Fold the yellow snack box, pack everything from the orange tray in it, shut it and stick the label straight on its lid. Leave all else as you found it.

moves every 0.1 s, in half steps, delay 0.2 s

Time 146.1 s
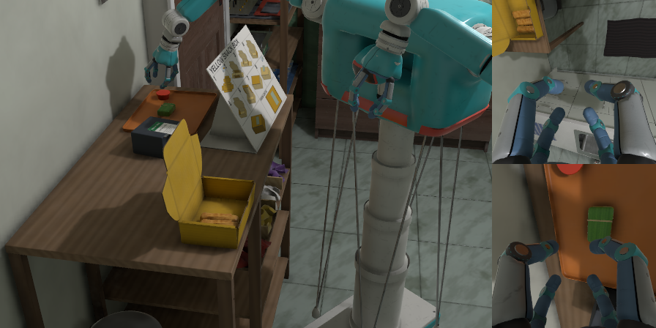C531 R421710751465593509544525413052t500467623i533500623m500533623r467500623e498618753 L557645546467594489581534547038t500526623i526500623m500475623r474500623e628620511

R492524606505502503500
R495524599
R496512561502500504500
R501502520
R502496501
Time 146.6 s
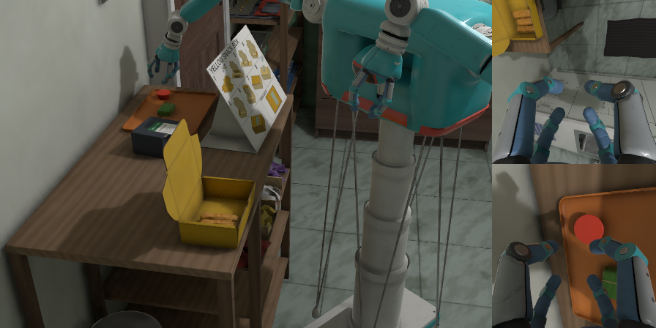C531 R419717776463592511542527414052t500467623i533500623m500533623r467500623e497628754 L557645547467594489581534547038t500526623i526500623m500475623r474500623e628620511

hold
hold
hold
hold
R500498500
hold
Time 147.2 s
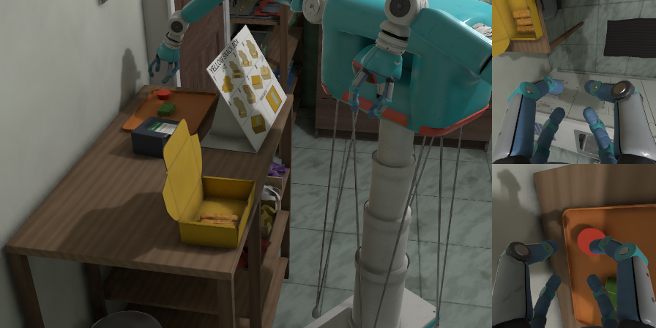C531 R419717776462592511542528414052t500467623i533500623m500533623r467500623e498628754 L557645546467594489581534547038t500526623i526500623m500475623r474500623e628620511

hold
hold
R502522501t500496500i504500500m500504500r496500501
R502546501t500491500i509500500m500509500r491500501
R502556501r492500500
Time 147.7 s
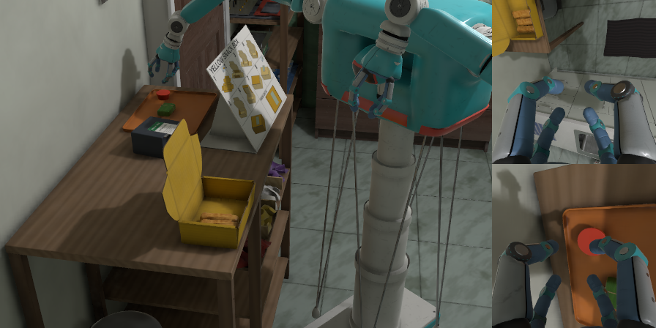C531 R419719776462592511542528414054t500466623i534500623m500534623r467500623e497630754 L557645546467594489581534547038t500526623i526500623m500475623r474500623e628620511

R502552501e488544489
R503550500
R500542500500500500500
R502528501
hold
